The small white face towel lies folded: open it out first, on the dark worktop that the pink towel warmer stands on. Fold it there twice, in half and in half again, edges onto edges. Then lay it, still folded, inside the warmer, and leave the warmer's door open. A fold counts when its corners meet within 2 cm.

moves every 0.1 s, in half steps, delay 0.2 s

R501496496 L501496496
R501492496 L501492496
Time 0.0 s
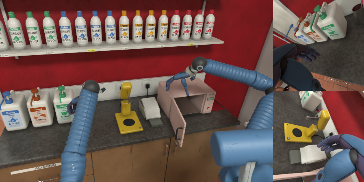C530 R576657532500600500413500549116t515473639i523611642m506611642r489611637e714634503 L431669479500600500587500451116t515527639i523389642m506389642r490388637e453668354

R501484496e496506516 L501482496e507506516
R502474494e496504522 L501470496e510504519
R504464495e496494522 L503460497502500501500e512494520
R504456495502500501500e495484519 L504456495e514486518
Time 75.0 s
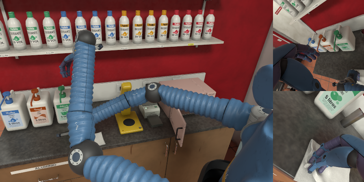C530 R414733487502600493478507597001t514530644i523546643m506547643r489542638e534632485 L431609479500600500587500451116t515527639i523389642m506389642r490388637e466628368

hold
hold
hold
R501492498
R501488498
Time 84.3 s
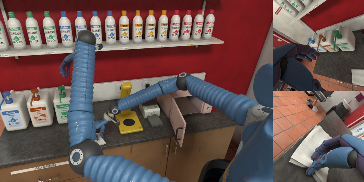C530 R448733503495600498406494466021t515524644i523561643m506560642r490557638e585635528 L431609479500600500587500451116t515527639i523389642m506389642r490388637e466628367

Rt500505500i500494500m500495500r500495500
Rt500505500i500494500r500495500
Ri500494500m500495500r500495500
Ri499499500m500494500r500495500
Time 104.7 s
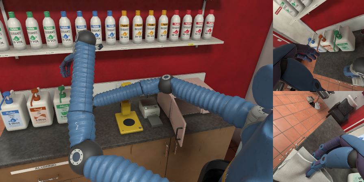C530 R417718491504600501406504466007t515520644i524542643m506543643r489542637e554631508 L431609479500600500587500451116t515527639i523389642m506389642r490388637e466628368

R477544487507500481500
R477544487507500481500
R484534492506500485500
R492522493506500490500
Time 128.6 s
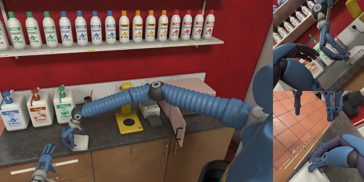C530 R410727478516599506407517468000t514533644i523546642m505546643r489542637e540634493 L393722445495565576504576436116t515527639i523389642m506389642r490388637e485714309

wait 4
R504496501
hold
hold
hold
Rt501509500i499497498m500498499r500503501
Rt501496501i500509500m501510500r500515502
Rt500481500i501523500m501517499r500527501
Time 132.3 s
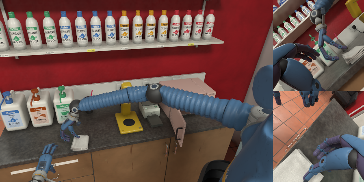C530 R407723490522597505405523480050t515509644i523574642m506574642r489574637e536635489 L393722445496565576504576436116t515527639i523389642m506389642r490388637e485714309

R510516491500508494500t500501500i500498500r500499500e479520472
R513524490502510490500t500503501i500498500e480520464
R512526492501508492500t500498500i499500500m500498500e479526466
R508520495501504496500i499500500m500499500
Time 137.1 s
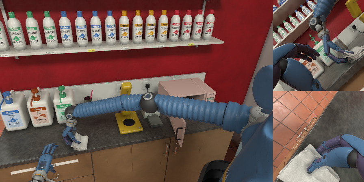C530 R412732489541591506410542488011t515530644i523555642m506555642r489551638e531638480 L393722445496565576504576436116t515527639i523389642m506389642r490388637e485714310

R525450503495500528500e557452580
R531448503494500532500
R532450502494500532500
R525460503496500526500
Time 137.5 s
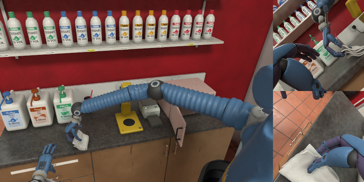C530 R415724489525597504404525487010t515530645i523555642m506556642r489551638e544626498 L393721445495565576504576436116t515527639i523389642m506389642r490388637e485714309

R514472501496502516500i499494498
R509486499497500507500
L501498498
Rr500499500
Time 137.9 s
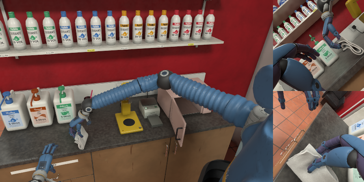C530 R419718489509600502401510487010t515531645i523555642m506556642r489551638e552622507 L393721445495565576504576436116t515527639i523389642m506389642r490388637e485714310

hold
L503494499
hold
hold
R501496496
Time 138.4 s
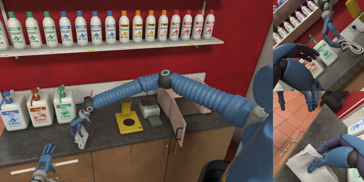C530 R419717490509600501401509487010t515531645i523555642m506556642r489551638e553622508 L393722445496565576504576436116t515527639i523389642m506389642r490388637e485714310

hold
hold
hold
R511480500500502504500
R519462501498502510500e523478518
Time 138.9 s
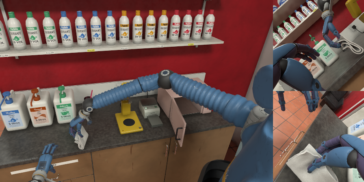C530 R419717489509600501401509487010t515531645i523555642m506556642r489551638e552622507 L393722445495565576504576436116t515527639i523389642m506389642r490388637e485714309

R533436504498500516500
R546418507498500521500
R558408512499504525500 L504494501
R567412515498508527500e584438548
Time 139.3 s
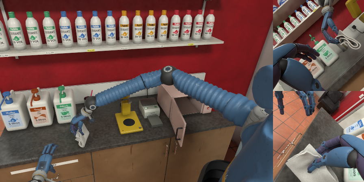C530 R422709490500600501401500487010t515531645i523555642m506556642r489551638e562612515 L393722445496565576504576436116t515527639i523389642m506389642r490388637e485714309

R574428520498514527500t501509499e590448546
R578438520499520525500e594486550
R584448522501524524500t501509499 L501498498
R587444525502526527500t501510500i499493498m499495499r500498499
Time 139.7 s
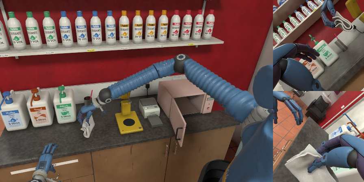C530 R435692493481598501402481495009t515531644i523556642m506556642r489551638e583602526 L393721446495565576504576436116t515527639i523389642m506389642r490388637e485714310

R590442529502526529500
R592444527502528529500i499492498m500494498
R594446528502528527500e609544529
R593450530502526522500t502510499e599530521
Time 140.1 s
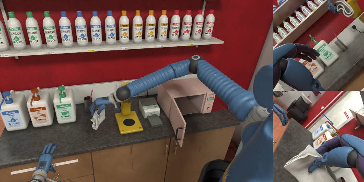C530 R452680500463592507408462512009t514532644i523555643m506556643r489549637e609614537 L393721446495565576504576436116t515527639i523389642m506389642r490388637e485714310

R593454532501524513500 Le498496506
R594456534500524504500e584502509
R596470533501524498500t502511499r500499500e580498505 L501506496500500500500e496508505
R596460535501524498500e581488501
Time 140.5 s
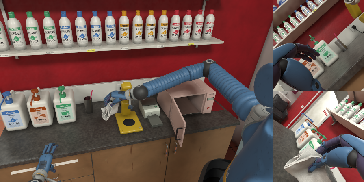C530 R471669507452586516419449528009t513532644i524555643m507556643r489549637e631618541 L393720446495564576504576436116t515527639i523389642m506389642r490388637e485713310

R599468537501524498500i498492497e582496498
R599464538501524498500m499494497r500498500 L501496496e499498508
R599464537501524498500
R598462536501524498500
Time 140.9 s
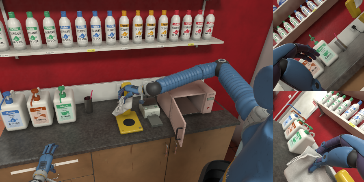C530 R492663516455586524425449542008t513531644i523554643m507556643r489549638e650616541 L393722446495565576504576436116t515527639i523389642m506389642r490388637e484714309

R599470537501524498500
R597470538501524498500
R599470538499524497500
R599474537499524497500
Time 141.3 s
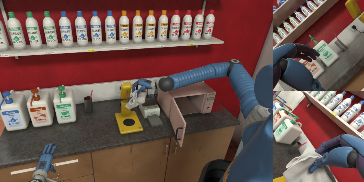C530 R513657525460586531433449554008t512531644i523554643m506556643r489548638e668618539 L394722446495565576504576436116t515527639i523389642m506389642r490388637e485713310

R601478537501524498500
R601480537501522498500
R601484537501520498500
R601486537501520498500
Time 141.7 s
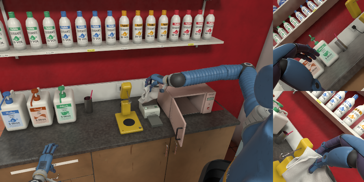C530 R534652534466586537443450565008t512531644i523554643m506556643r489548638e687621533 L394721446495565576504576436116t515527639i523389642m506389642r490388637e485713310

R603492538501520498500
R603494538500520500500
R601494537500518500500e582528448
R601494537501518498500e576530448
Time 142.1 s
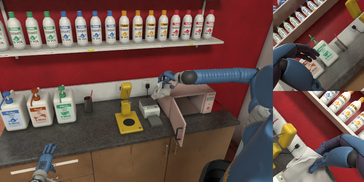C530 R556651543472587542452450572008t512531644i523554643m506556643r489548638e706626524 L394721446495565576504576436116t515527639i523389642m506389642r490388637e485713310

R603494538501520498500e575532445
R603494538500520500500
R603496538500520500500
R602502535500520500500
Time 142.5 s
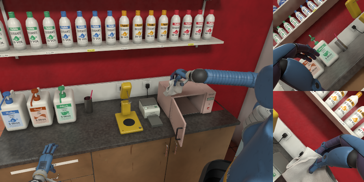C530 R577650552478587545462450578008t512531644i523554643m506556643r489548638e723633512 L394721446495565576504576436116t515527639i523389642m506389642r490388637e485713310

R601516528503520499500e563524437
R595536520504518500500e560524433
R583562507510514502500e560522429
R567580494517506505500e555522425
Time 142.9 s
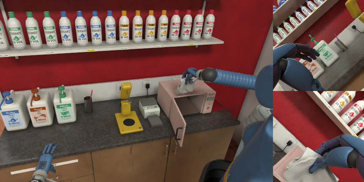C530 R599653560484586548473449582008t512531644i523554643m506556643r489548638e737638498 L394721446495565576504576436116t515527639i523389642m506389642r490388637e484713310

R550596481521502506500e546520432
R536602473521500506500e534522445
R527606474519500505500e522524461
R521606478517500505500e513530473
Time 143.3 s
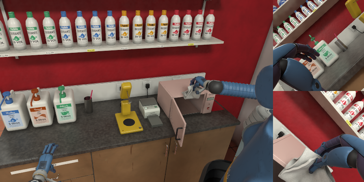C530 R612671559484579559479439576008t512532644i523554643m506556643r489548638e748642484 L394721445495565576504576436116t515527639i523389642m506389642r490388637e484713310

R516602487512500502500e502526490
R509594493t504511500e493518506
R504588500e482494530
R500582504e470464555
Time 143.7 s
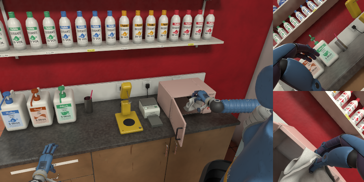C530 R615693556482572567481431569008t512532644i523554643m506556643r489548638e749647480 L394721446495565576504576436116t515527639i523389642m506389642r490388637e484713310

R500566504e462450565
R499546502e465454557
R500524500e474470539
hold
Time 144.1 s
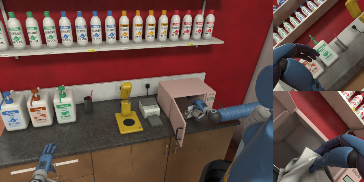C530 R616709558481572567481431569008t512532644i523554643m506556643r489548638e743639491 L393721446495565576504576436116t515527639i523389642m506389642r490388637e484713310

hold
R501494496
L501496498
hold
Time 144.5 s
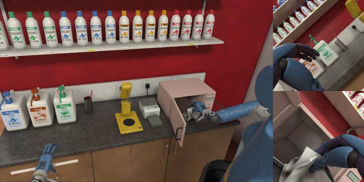C530 R616712558482572567480431570008t512532644i523554643m506556643r489548638e742637493 L394721446495565576504576436116t515527639i523389642m506389642r490388637e484713310

hold
hold
R501492498506500502500e489496511
R500488500512500502500e486488518
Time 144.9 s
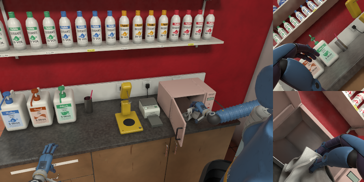C530 R616712558482572566480431570008t512532644i523554643m506556643r489548638e742637493 L393721446495565576504576436116t515527639i523389642m506389642r490388637e484713310

R498486506519500505500e474480533
R496482509527502508500e465478545
R496480509531502508500m500493497e461476549
R498480510529500507500e458476548
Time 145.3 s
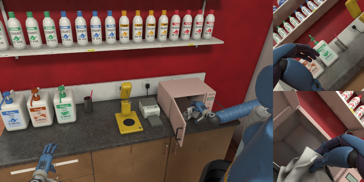C530 R615709559480565573483424562008t512532644i523554643m506556643r489548638e737634498 L394721446495565576504576436116t515527639i523389642m506389642r490388637e484713310

R500482506523500507500e463480539
R497488501516500504500t503511499e471490530
Re479494520
hold
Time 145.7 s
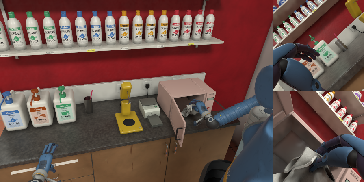C530 R615706562477549584487413548008t512532644i523554643m506556644r489548638e731630505 L394722446495565576504576436116t515527639i523389642m506389642r490388637e484713310

R501498498502500501500i499492497
hold
hold
R501496496
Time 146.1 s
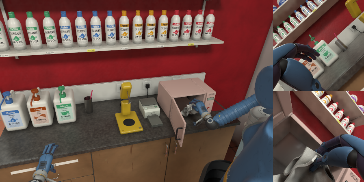C530 R614705562476547585487412545008t512532644i523554643m506556644r489548638e730629506 L394721446495565576504576436116t515527639i523389642m506389642r490388637e484714310

hold
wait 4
R499498502502500501500
R498502510504500501500e479492522
R495506519506500500500e464490533
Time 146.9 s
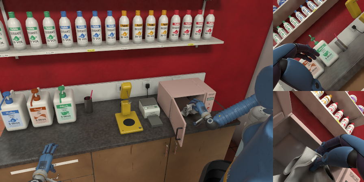C530 R614705562476547585487412545008t512532644i524554643m506556644r489548638e730629506 L394721446495565576504576436116t515527639i523389642m506389642r490388637e484713310

R492510527508500501500e454492540
R491510533507502503500t503512500e451490543
R491512535507502503500e452494541 L501498496
R491506535e459496533
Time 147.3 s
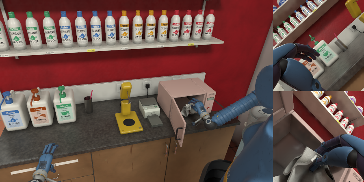C530 R613707567476543587488410541008t512532644i524554643m506556644r489548638e722627513 L393721446495565576504576436116t515527639i523389642m506389642r490388637e485713310

R491502535504500500500t503511499
R491500535504500501500
R490500537504500501500
R490500537
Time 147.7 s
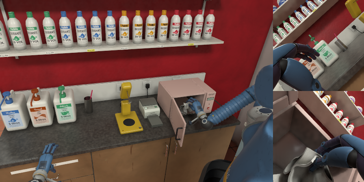C530 R611709575476540588489408538007t513533644i524554643m506556644r489548638e716627518 L394721446495565576504576436116t515527639i523389642m506389642r490388637e485713310

R491498533502500501500
R493498523502500501500
R496498516
hold
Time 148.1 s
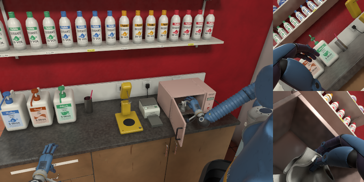C530 R608710583475538589490408537007t513533644i524554643m506556644r489548638e713627520 L394721446495565576504576436116t515527639i523389642m506389642r490388637e485713310

hold
hold
hold
R501496498
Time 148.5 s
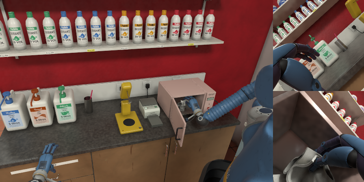C530 R608710585475538589490408537007t513533644i524554643m506556644r489548638e713627520 L394721446495565576504576436116t515527639i523389642m506389642r490388637e485713310

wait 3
R502494494
R504496491498500499500
R504496484494500498500
R504496480490500498500
R505496476490500498500
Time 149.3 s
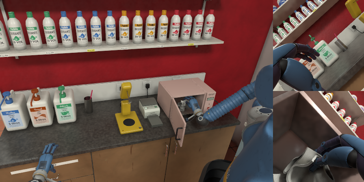C530 R608711584476539589489408538007t513533644i524554643m506556644r489548638e714627519 L394721446495565576504576436116t515527639i523389642m506389642r490388637e485713310

R507498477488500498500
R507498477484500496500
R506496479481500495500
R505494481481500495500r500499500
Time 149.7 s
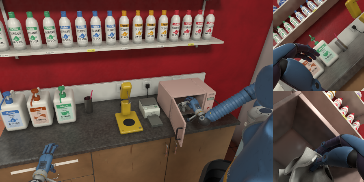C530 R609711580476546586488411544008t513532644i524554643m506556644r489548638e717626517 L394721446495565576504576436116t515527639i523389642m506389642r490388637e485713310

R504496484483500495500
R502496488486500497500
R504496491490500498500
hold
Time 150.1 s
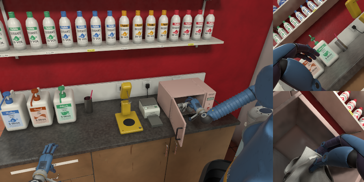C530 R610712576479559578484419557008t513532644i524554643m506556643r489547638e723624513 L394721446495565576504576436116t515527639i523389642m506389642r490388637e485713310

R500496496498500499500i498492497
hold
hold
hold
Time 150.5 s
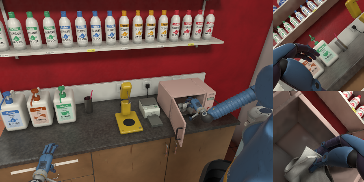C530 R611712575479562576484421559008t513532644i524554643m506556643r489547638e723624512 L394721446495565576504576436116t515527639i523389642m506389642r490388637e485713310

R501494498
R501496503
R500498506
R497500507
R496500509
R498500510
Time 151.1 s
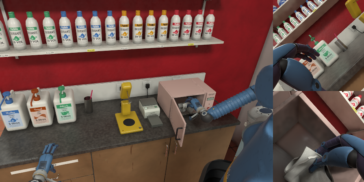C530 R610713576479562576484421559008t513532644i523554643m506556643r489547638e723624512 L394721446495565576504576436116t515527639i523389642m506389642r490388637e485713310

R499498508
hold
hold
R499496497
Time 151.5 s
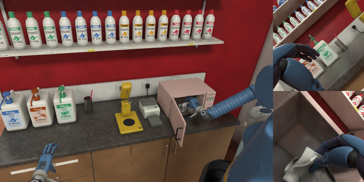C530 R610713579479562576484421559008t513532644i523554643m506556643r489547638e722624513 L394721446495565576504576436116t515527639i523389642m506389642r490388637e485713310

hold
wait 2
R500498500
R501502503498500499500
R499506508496500499500
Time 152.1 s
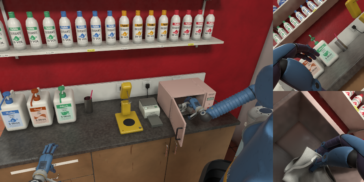C530 R609713579479562576484421559008t513532644i523554643m506556643r489547638e721624514 L394721446495565576504576436116t515527639i523389642m506389642r490388637e485713310

R497508514496500499500
R495510519496500499500
R495510524496500499500
R492506527496500500500
